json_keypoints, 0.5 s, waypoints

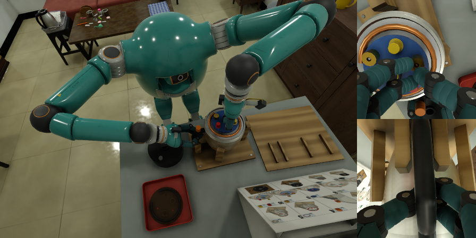R 430 36 131, 1 84 -54, -100 1 0, 0, tips 0 3 143, 12 11 147, -12 5 145. L 455 135 242, -2 0 -100, 90 -44 -1, 0, tips 0 5 144, 12 -11 145, -12 -5 146. Base. Camera 745 -34 784, -54 1 -84, 19 97 -11
{"right": {"points": [428.4, -64.6, 195.9, 440.1, 36.2, 131.0, 420.1, 36.5, 130.9], "thumb": [0.0, 3.2, 143.2], "index": [11.5, 10.5, 147.4], "middle": [-11.5, 4.7, 145.1]}, "left": {"points": [457.1, 134.8, 362.0, 464.1, 130.4, 241.8, 446.1, 139.1, 242.1], "thumb": [0.0, 5.0, 144.2], "index": [11.5, -11.3, 145.4], "middle": [-11.5, -4.7, 145.9]}, "base": [0.0, 0.0, 0.000]}

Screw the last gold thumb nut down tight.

{"right": {"points": [429.4, -68.0, 196.4, 441.2, 32.7, 131.4, 421.2, 33.0, 131.4], "thumb": [0.0, 6.6, 141.0], "index": [11.5, 5.0, 145.2], "middle": [-11.5, -4.9, 140.3]}, "left": {"points": [456.5, 135.6, 367.0, 463.9, 140.5, 246.9, 447.1, 129.7, 247.1], "thumb": [0.0, -2.6, 140.6], "index": [11.5, -4.2, 143.4], "middle": [-11.5, 1.5, 142.9]}}
